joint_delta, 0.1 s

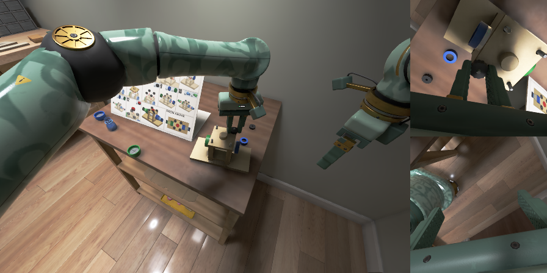R joints 127 67 -102 121 137 -111 51, 453 -298 925, 1 1 -100, 63 -78 0, 108. L joints 119 -7 -109 61 139 -94 98, 566 -70 875, 1 0 -100, -9 100 0, 22. Torso joints 191. Base. Head 3 48. Camera 214 4 1221, 67 3 -74, 5 -100 0

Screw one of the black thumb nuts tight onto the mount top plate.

R501500500500501500500500 L463512559504453457260478 B500500500
